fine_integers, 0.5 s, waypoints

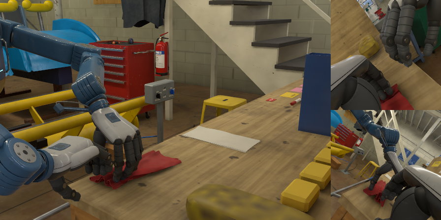R 555 -565 925, 24 44 -86, 43 75 51, 60, tips 21 26 176, 30 107 178, 6 107 178, -17 108 173, -39 110 155. L 634 -458 887, 4 -10 -99, -66 74 -10, 46, tips 21 -10 176, 30 -78 178, 5 -77 178, -18 -78 173, -39 -81 155. Camera 681 -1382 1345, 10 96 -28, 99 -11 -1
55497,-56543,92497,7478,28185,7710,5951,2146,2618,17637,2992,10704,17781,581,10693,17764,-1748,10752,17260,-3930,11030,15517,63353,-45792,88667,-11121,29316,-1661,4639,2108,-984,17643,3009,-7762,17818,547,-7744,17820,-1753,-7775,17261,-3875,-8088,15502

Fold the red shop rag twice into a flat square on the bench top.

55495,-56499,92511,7474,28183,7707,5923,2151,2600,17637,3016,10648,17799,582,10697,17759,-1747,10755,17256,-3928,11047,15516,62664,-45160,88517,-11107,29323,-1701,4648,2097,-917,17642,3010,-7760,17759,548,-7745,17813,-1766,-7841,17267,-3905,-8140,15502
